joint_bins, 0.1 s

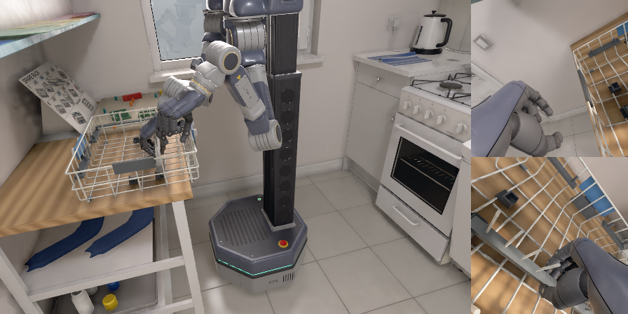R joints -46 38 -20 72 -20 -96 55, 411 159 845, -7 -13 -99, 100 4 -8, 13, tips 15 33 124, 21 61 125, 4 61 124, -12 61 122, -28 59 109. L joints 91 28 -36 128 45 -102 -7, 344 421 1007, 17 0 -98, -95 -26 -17, 17, tips 15 -24 124, 15 -69 125, 6 -43 75, -10 -41 66, -21 -40 59. Torso joints 582. Base. Camera 339 1111 1328, -19 -85 -50, -97 25 -6

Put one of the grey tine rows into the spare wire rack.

128 128 128 127 128 129 128 0 128 128 128 128 128 128 128 128 128 128 128 128 128 128 128 128 128 128 128 128 128 128 45 128 128 128 128 128 128 128 128 128 128 128 128 128 128 128 128 128 128 128
